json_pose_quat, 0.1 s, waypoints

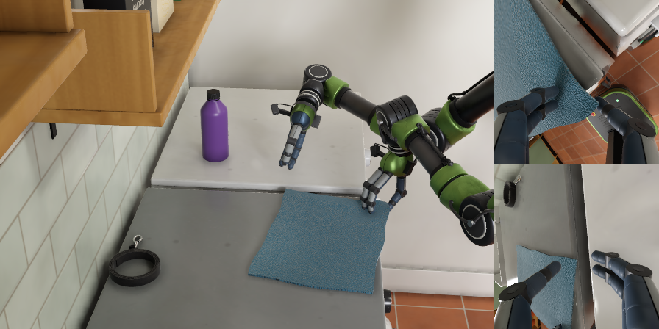R 630 -364 62, 29 54 -79, 0 -82 -57, 45, tips 0 -32 146, 12 30 147, -12 31 147. L 403 -260 5, 33 27 -90, -70 -58 -43, 50, tips 0 33 145, 12 -34 147, -12 -35 146. Camera 545 1277 970, 10 -87 -49, -99 -11 -1
{"right": {"position": [0.630, -0.364, 0.062], "rotation": [0.295, -0.944, 0.045, -0.140], "gripper": 0.045, "thumb": [0.000, -0.032, 0.146], "index": [0.012, 0.030, 0.147], "middle": [-0.012, 0.031, 0.147]}, "left": {"position": [0.403, -0.260, 0.005], "rotation": [0.198, -0.883, 0.415, -0.092], "gripper": 0.050, "thumb": [0.000, 0.033, 0.145], "index": [0.012, -0.034, 0.147], "middle": [-0.012, -0.035, 0.146]}}

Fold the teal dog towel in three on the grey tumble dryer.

{"right": {"rotation": [0.296, -0.945, 0.043, -0.134], "gripper": 0.046, "index": [0.012, 0.031, 0.147]}, "left": {"position": [0.405, -0.259, 0.004], "rotation": [0.211, -0.880, 0.413, -0.099], "gripper": 0.043, "thumb": [0.000, 0.029, 0.145], "index": [0.012, -0.031, 0.147], "middle": [-0.012, -0.029, 0.146]}}
